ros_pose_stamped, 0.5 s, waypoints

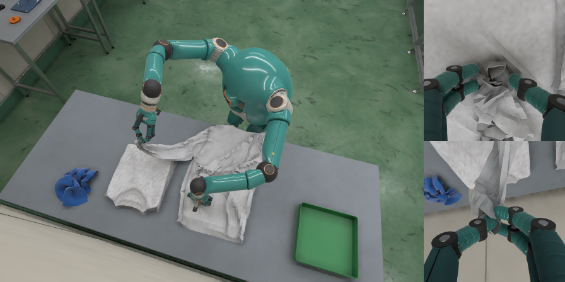R 682 -4 324, 55 21 -81, -36 93 -1, 0, tips 0 -5 143, 12 6 146, -12 5 145. L 607 293 25, 0 0 -100, 57 -82 0, 36, tips 0 26 144, 12 -27 146, -12 -27 146. Base. Camera 755 558 1218, -30 -36 -88, -78 62 1
right_pose: {position: {x: 0.6816, y: -0.0044, z: 0.3237}, orientation: {x: -0.176, y: 0.935, z: 0.053, w: 0.304}}
right_gripper: {position: 0.0000}
right_thumb: {thumb_x: 0.0000, thumb_y: -0.0048, thumb_z: 0.1428}
right_index: {index_x: 0.0115, index_y: 0.0064, index_z: 0.1457}
right_middle: {middle_x: -0.0115, middle_y: 0.0052, middle_z: 0.1452}
left_pose: {position: {x: 0.6072, y: 0.2932, z: 0.0247}, orientation: {x: 0.954, y: 0.298, z: -0.001, w: 0.002}}
left_gripper: {position: 0.0364}
left_thumb: {thumb_x: 0.0000, thumb_y: 0.0262, thumb_z: 0.1444}
left_index: {index_x: 0.0115, index_y: -0.0273, index_z: 0.1461}
left_middle: {middle_x: -0.0115, middle_y: -0.0273, middle_z: 0.1461}
base: {forward: 0.0000, left: 0.0000, turn_left: 0.000}

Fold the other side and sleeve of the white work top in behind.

right_pose: {position: {x: 0.6816, y: -0.0044, z: 0.3237}, orientation: {x: -0.176, y: 0.935, z: 0.054, w: 0.304}}
right_thumb: {thumb_x: 0.0000, thumb_y: 0.0046, thumb_z: 0.1380}
right_index: {index_x: 0.0115, index_y: -0.0023, index_z: 0.1420}
right_middle: {middle_x: -0.0115, middle_y: -0.0025, middle_z: 0.1413}
left_gripper: {position: 0.0246}
left_thumb: {thumb_x: 0.0000, thumb_y: 0.0197, thumb_z: 0.1444}
left_index: {index_x: 0.0115, index_y: -0.0202, index_z: 0.1458}
left_middle: {middle_x: -0.0115, middle_y: -0.0202, middle_z: 0.1458}
base: {forward: 0.0000, left: 0.0001, turn_left: 0.000}
